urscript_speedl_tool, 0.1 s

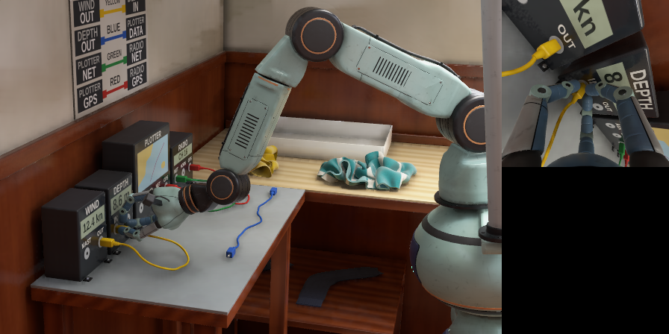R -256 601 1574, -88 42 23, 0 -47 89, 14, tips 0 -18 145, 7 4 141, -14 12 145. Base. Camera 1487, 1 29 96, 100 -2 0

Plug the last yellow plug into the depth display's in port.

speedl(in_tool([0.026, 0.015, -0.052, 0.39, 0.15, -0.14]), a=5)
rq_move(213)
set_thumb([0.000, -0.051, 0.007])
set_index([0.055, 0.033, 0.014])
set_middle([-0.024, 0.006, 0.006])
set_base([0.000, 0.000, 0.00])
